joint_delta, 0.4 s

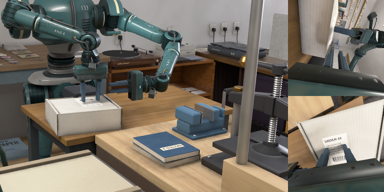R joints 100 13 -112 70 107 -74 -124, 542 -58 100, 0 1 -100, -5 -100 -1, 44. L joints 69 42 -98 79 3 55 -28, 484 50 114, -6 -100 -4, 0 -4 100, 15. Torso joints 418. Base. Camera 2058 -592 561, -86 43 -27, 44 90 4

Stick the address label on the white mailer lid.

R489500498500493508502500 L500500500500500500500500
